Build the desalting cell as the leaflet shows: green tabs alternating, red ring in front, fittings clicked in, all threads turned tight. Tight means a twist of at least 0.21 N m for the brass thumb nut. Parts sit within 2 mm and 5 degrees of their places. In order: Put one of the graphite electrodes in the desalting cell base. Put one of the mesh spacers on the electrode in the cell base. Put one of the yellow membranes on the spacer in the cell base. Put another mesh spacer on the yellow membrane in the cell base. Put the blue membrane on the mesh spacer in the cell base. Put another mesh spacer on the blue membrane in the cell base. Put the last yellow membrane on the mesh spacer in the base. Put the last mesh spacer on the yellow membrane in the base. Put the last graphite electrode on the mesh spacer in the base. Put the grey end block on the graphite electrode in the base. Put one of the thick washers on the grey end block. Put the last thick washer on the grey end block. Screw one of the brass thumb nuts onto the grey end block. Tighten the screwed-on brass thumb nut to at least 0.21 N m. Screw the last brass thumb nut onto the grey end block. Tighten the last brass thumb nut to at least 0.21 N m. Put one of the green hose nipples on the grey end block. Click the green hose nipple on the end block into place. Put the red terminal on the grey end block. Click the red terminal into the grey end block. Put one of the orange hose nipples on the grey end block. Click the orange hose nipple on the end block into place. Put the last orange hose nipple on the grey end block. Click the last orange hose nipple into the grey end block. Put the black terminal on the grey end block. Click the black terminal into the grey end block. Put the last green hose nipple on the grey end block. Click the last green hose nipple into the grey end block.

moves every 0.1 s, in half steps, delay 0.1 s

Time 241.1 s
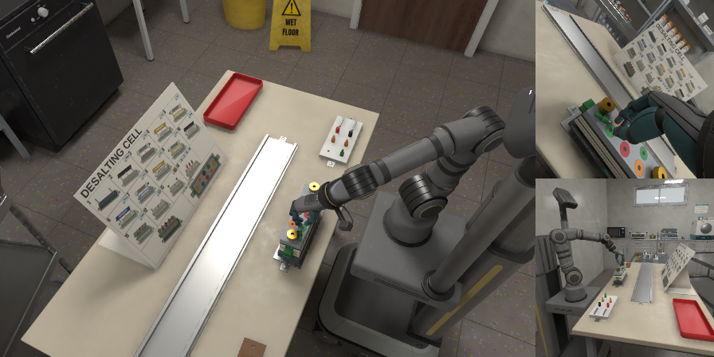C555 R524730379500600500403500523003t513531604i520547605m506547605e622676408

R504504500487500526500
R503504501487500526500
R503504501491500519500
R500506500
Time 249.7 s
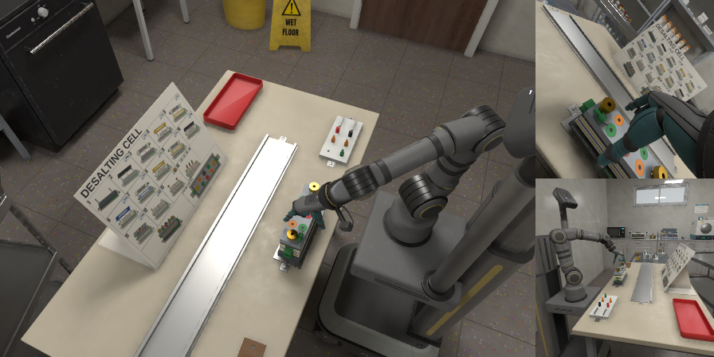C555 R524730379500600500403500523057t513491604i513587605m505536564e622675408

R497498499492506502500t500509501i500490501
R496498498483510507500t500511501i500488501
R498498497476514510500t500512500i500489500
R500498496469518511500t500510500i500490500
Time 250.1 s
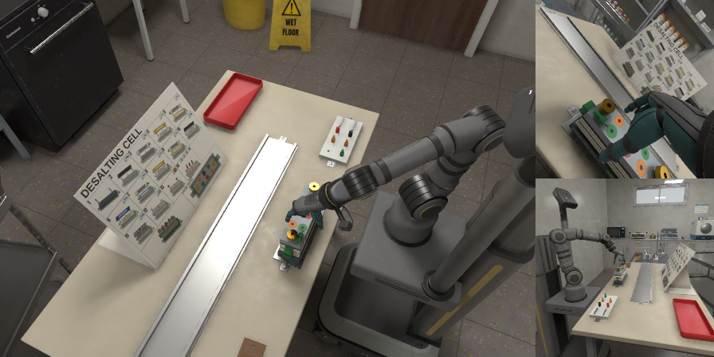C555 R524730379498600496403499526047t513498605i513578606m505537563e622676408

R499496494468518512500t500511500i500489500
R499498494469518511500t500512500i500489500
R497498495473516509500t500510500i500489500
R498498497475514505500t500509500i500487500
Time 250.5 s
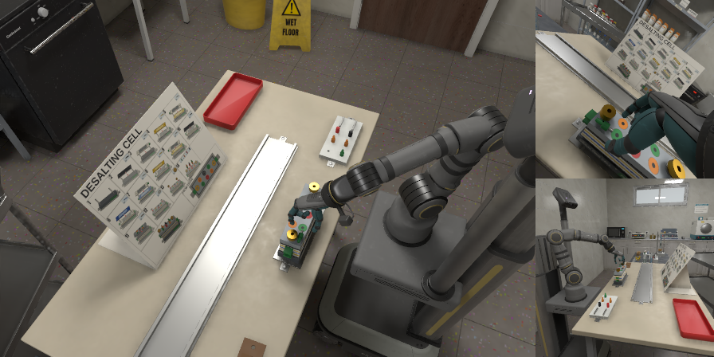C555 R523730377490597479407498536028t513511605i513566606m505537563e626677409

R499498498t500508500i500494500
R500498500492504502500t500509500i500494500
Rt500510498i501488497m500500499
Rt500501500i500497500m501500500
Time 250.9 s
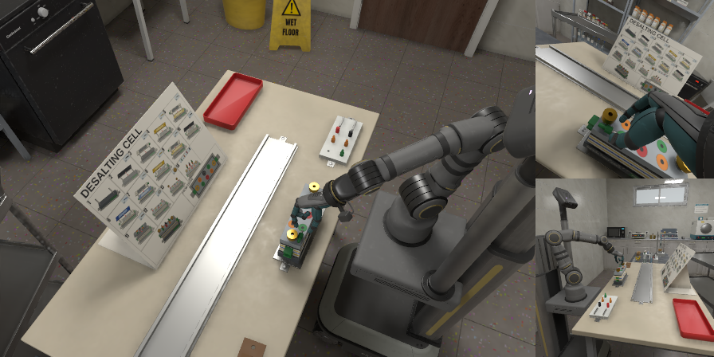C555 R523730376486594469409500542012t513521605i513556606m505537563e628677409

Rt500503499i500496499m501500500
Rt499500501i499504501m500500501
Rt500501500
hold
hold
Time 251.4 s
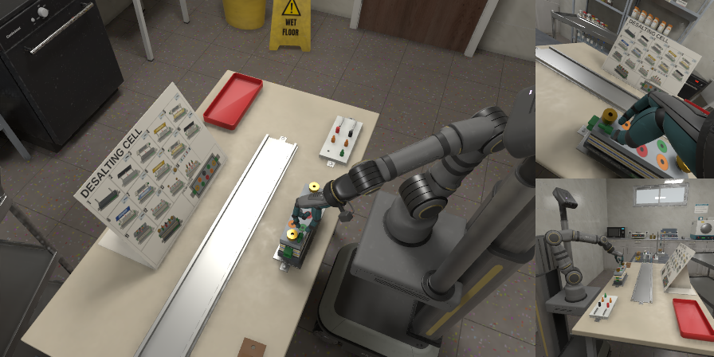C555 R523730376485594469409500542005t513525604i513551605m506537563e628677409

Ri500501500m500500499
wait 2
R498512501
R498522501
R498526501
R499522503
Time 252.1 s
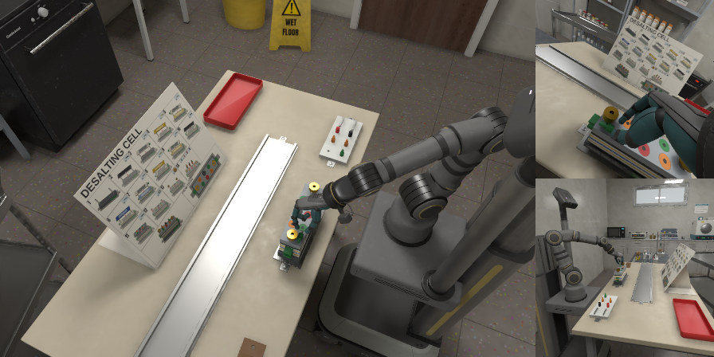C555 R523732376486594469409499542006t513526604i513553605m505537562e628677409

R499516503
R499512503
hold
hold
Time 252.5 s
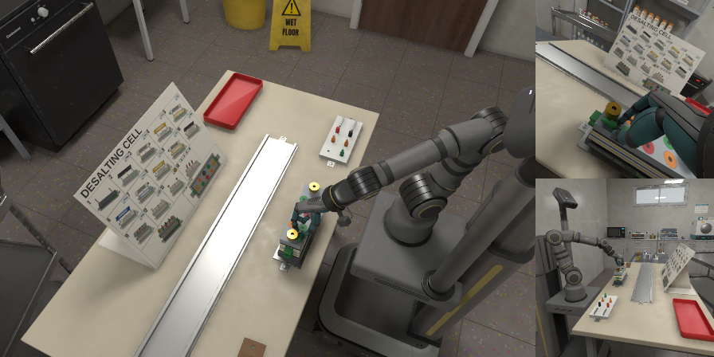C555 R523735376485594469409500542006t513526604i513553605m505537562e627677408

hold
hold
hold
hold
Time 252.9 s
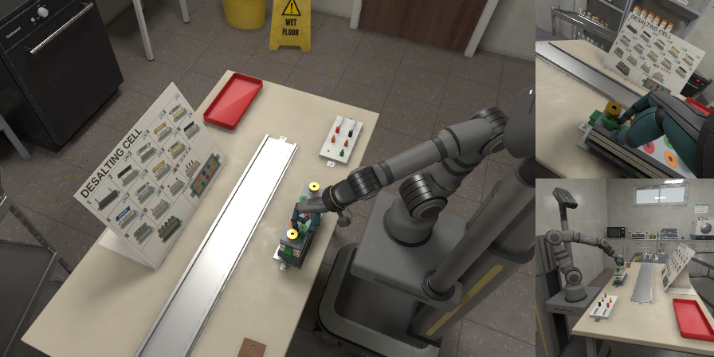C555 R523735376485594469409499542006t513526604i513553605m505537562e627677408

hold
Rt500504500i500495500
hold
Rt500504500i501495500
